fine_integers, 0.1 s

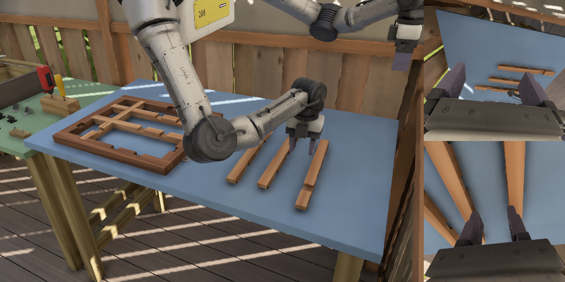R 380 -21 927, 0 0 -100, 100 3 0, 44. L 583 188 1147, 0 0 -100, 0 -100 0, 94. Camera 559 -871 1465, -42 74 -52, 88 47 -5
37988,-2149,92717,21822,22553,-27,4431,58313,18808,114689,-31413,-2,0,9400

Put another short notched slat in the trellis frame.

38227,-2124,92618,21838,22526,-5,4431,58312,18803,114691,-31416,-1,1,9400
